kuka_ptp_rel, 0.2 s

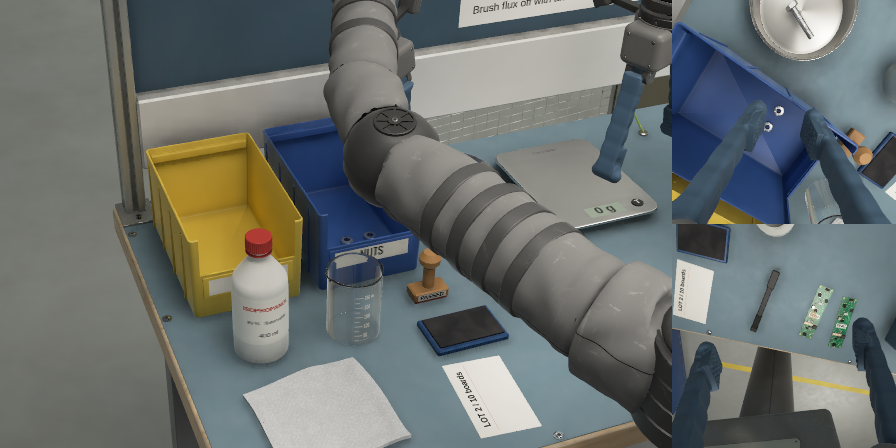R joints 112 34 -75 124 -103 126 -129, 327 -94 271, 0 0 -100, 2 -100 0, 124. L joints 96 4 -83 48 -118 109 -76, 667 -22 165, 2 -21 -98, -100 -7 -1, 34. Camera -241 926 925, 60 -57 -57, -68 -73 2

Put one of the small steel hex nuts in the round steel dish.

L: PTP_REL {A1 -2.53, A2 0.35, A3 -0.86, A4 -2.57, A5 2.58, A6 -0.85, A7 -12.67}
